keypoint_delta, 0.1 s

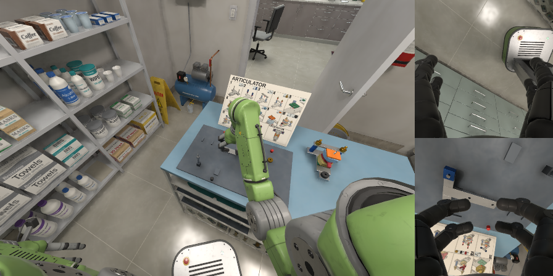R 114 553 403, 1 98 18, -100 0 2, 32, tips 18 -24 130, 18 24 130, -18 23 130, -18 -24 130. L -484 610 11, 0 100 0, 98 0 17, 126, tips 18 74 147, 18 -74 147, -18 -74 147, -18 74 147. Base. Head -10 50. Camera 696, 0 77 64, 100 0 0

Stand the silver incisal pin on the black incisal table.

R448497496499500509499499509t500500500i500500500m500500500r500500500 L500500500 B500500500
